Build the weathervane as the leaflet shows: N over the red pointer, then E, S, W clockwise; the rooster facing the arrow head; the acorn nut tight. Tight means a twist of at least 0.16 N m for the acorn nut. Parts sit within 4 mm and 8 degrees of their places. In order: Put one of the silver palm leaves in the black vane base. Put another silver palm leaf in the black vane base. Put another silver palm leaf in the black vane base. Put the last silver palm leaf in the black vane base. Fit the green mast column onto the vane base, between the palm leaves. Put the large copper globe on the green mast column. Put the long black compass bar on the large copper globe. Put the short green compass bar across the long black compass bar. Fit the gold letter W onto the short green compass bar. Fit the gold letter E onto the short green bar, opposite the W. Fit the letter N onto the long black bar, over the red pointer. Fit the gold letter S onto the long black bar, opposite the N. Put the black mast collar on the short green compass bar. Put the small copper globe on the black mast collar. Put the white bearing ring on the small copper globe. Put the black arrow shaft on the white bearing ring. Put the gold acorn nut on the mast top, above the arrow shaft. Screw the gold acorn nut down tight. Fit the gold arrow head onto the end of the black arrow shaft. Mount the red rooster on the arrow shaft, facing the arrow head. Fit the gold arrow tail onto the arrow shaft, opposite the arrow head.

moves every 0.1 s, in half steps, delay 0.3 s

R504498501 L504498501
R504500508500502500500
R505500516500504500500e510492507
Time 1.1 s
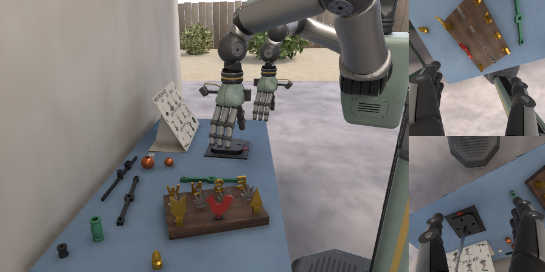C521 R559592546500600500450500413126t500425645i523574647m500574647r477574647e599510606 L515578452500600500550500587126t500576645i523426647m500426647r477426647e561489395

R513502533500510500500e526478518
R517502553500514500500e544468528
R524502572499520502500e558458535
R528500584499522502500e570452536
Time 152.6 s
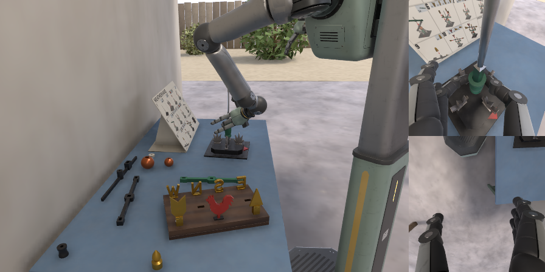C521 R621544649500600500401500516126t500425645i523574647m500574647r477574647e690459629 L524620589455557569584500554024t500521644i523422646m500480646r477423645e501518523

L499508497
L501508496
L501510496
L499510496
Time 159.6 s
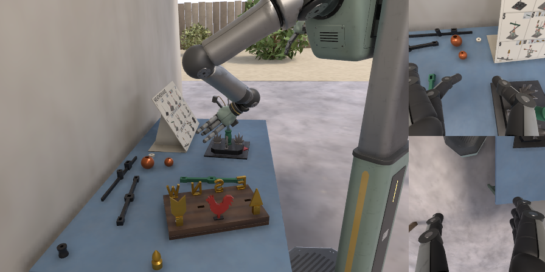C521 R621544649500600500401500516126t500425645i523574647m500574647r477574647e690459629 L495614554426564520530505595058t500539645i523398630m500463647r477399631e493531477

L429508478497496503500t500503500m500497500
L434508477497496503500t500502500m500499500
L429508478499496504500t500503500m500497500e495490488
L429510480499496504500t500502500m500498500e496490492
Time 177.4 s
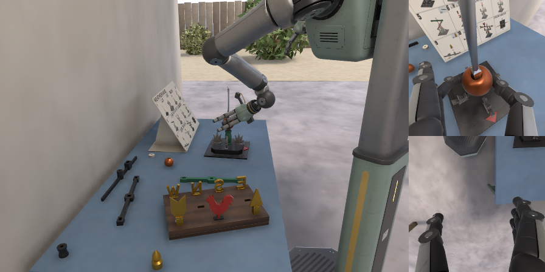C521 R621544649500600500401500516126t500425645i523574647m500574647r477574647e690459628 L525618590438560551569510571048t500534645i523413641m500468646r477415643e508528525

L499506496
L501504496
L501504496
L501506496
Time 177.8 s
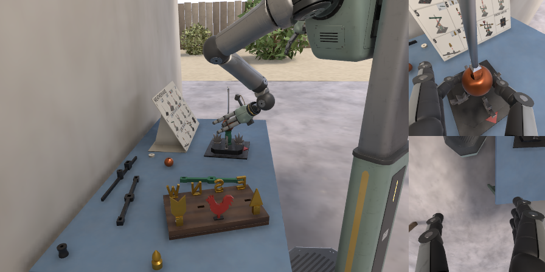C521 R621544649500600500401500516126t500425645i523574647m500574647r477574647e690459628 L525620590438560551569510572048t500534645i523413641m500468646r477415643e509528526

L501498496
hold
hold
L501498498
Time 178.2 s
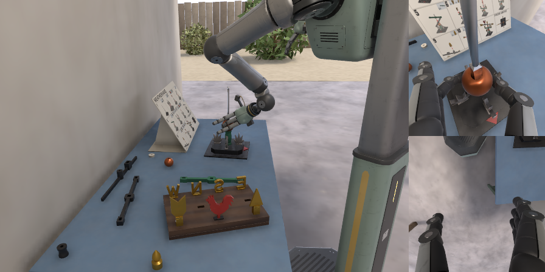C521 R621544649500600500401500516126t500425645i523574647m500574647r477574647e690459629 L525620590438559551569510572048t500534645i523413641m500468646r477415643e509528527

hold
hold
Lt500490498i500499499m500515497r500498499
Lt500499500i500499500m500502500r500499500
Lt500501500m500499500
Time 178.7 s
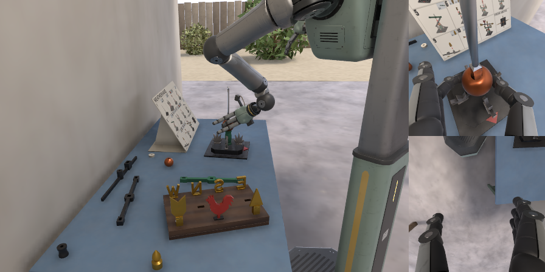C521 R621544649500600500401500516126t500425645i523574647m500574647r477574647e690459628 L525620590438560551569510571048t500534645i523413641m500468646r477415643e509528526

Li500499499
Lt500501500r500501500
Lt500501500m500499500r500501501
Lt500505500i500498499m500496500r500499500
Lt500509500i500492494m500491500r500490494
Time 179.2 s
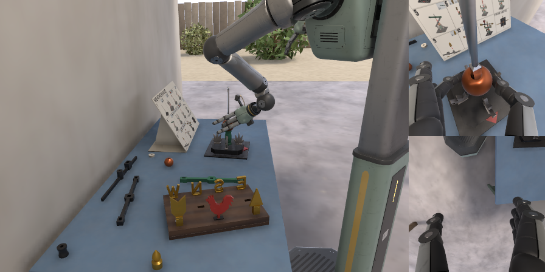C521 R621544649500600500401500517126t500425645i523574647m500574647r477574647e690459628 L525620590438560551569510571052t500536645i523413641m500466646r477415643e509528526

Li500489492r500488491
Lt500505500m500495500r500490493
Li500492493m500499500
Li500495496r500490492
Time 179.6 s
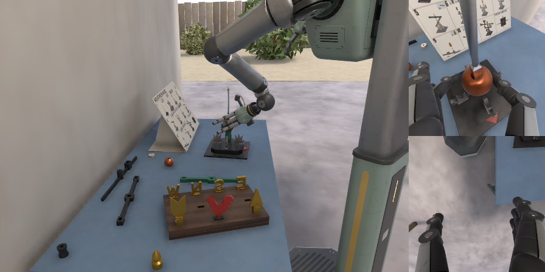C521 R621544649500600500401500516126t500425645i523574647m500574647r477574647e690459628 L525620590438560551569510571066t500542645i523407637m500459647r477410639e509528526

hold
Li500498498r500496496
Li500499499r500497497
Lr500498498
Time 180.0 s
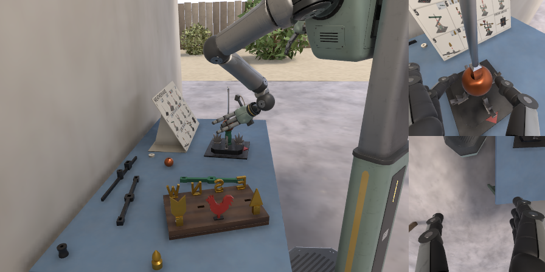C521 R621544649500600500401500516126t500425645i523574647m500574647r477574647e690459628 L525620590438560551569510571069t500544645i523398630m500458646r477400632e509528526

hold
L504496493500498500500
L510492488498496499500
L520484481498494499500t500501500m500499500
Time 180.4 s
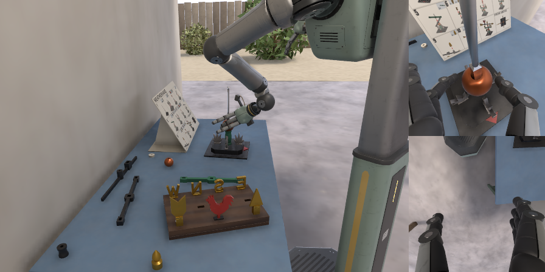C521 R621544649500600500401500516126t500425645i523574647m500574647r477574647e690459628 L525620590438560551569510571069t500544645i523397629m500458646r477398629e509528526

L536474471499492497500
L543466461497486495500t500503500m500497500
L532462451496478492500t500504500m500497500e539608382
L516464442494474492500t500501500m500499500
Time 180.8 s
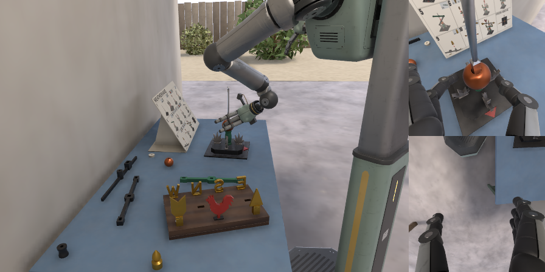C521 R621545649500600500401500516126t500425645i523574647m500574647r477574647e690459628 L530617586437562547566510574069t500544645i523397629m500457646r477397629e510538517

L494470444494470492500t500504500m500496500
L479478445495466490500t500502500m500498500
L467484444497466489500t500505500m500495500
L459486443497466489500t500502500m500499500
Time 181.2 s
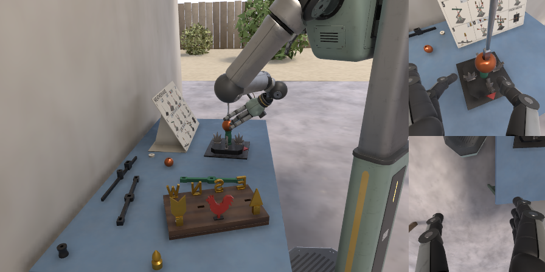C521 R621544649500600500401500516126t500425645i523574647m500574647r477574647e690459628 L533610575434568532552510585074t500547645i523397629m500455647r477397629e521559492

L455488442497466489500t500504500m500496500
L454492440498466487500t500501500m500499500
L448494438500466487500t500504500m500496500
L442498438500464487500t500501500m500499500
